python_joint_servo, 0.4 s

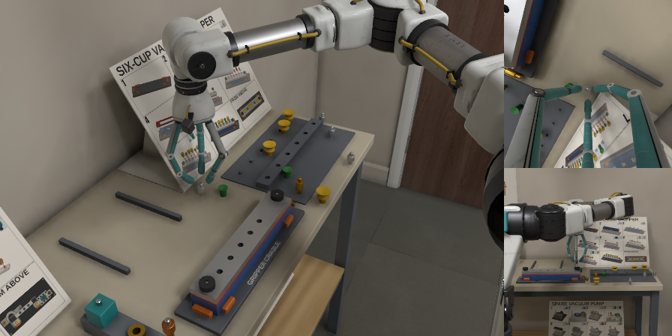R joints 105 50 -100 99 94 -85 51, 642 -280 49, 0 0 -100, 100 -5 0, 28, tips 0 -21 199, 18 11 199, -17 10 199. Torso joints 255. Base. Camera 149 382 659, 39 -71 -59, -88 -47 -2
arm.servo_j([1.830, 0.866, -1.745, 1.722, 1.638, -1.489, 0.893])
arm.gripper.move(0.028)
arm.move_thumb(0.000, -0.021, 0.199)
arm.move_index(0.018, 0.011, 0.199)
arm.move_middle(-0.017, 0.010, 0.199)
torso.move(0.255)
base.move(0.000, 0.000, 0.000)

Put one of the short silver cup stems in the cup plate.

arm.servo_j([1.788, 0.862, -1.754, 1.722, 1.605, -1.452, 0.899])
arm.move_index(0.017, 0.010, 0.199)
